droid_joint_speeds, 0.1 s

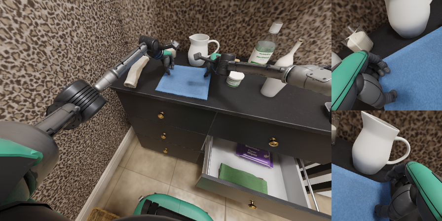R joints 99 6 -118 51 41 -30 98, 766 14 881, 38 23 -90, 93 -6 37, 54, tips 15 12 125, 21 81 126, 4 81 126, -13 82 122, -28 84 109. L joints 70 26 -45 56 48 -57 21, 736 209 868, 5 -19 -98, -100 0 -5, 39, tips 15 -21 124, 21 -75 125, 4 -76 125, -13 -75 122, -28 -77 109. Torso joints 220. Base. Head 18 42. Camera 144 26 1265, 60 23 -77, 30 -95 -5

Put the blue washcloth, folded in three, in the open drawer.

[0.05, 0.06, 0.01, 0.13, 0.06, -0.07, -0.04, 0.33, -0.001, -0.026, 0.000, 0.000, 0.013, 0.000, 0.000, 0.014, 0.000, 0.000, 0.014, 0.000, 0.000, 0.025, 0.000, -0.12, 0.12, 0.01, 0.28, -0.03, -0.06, 0.13, 0.56, 0.001, 0.013, 0.007, 0.000, 0.000, 0.000, 0.000, 0.000, 0.000, 0.000, 0.000, 0.000, 0.000, 0.000, 0.000, 0.000, 0.000, 0.000, 0.00, 0.00, 0.00]
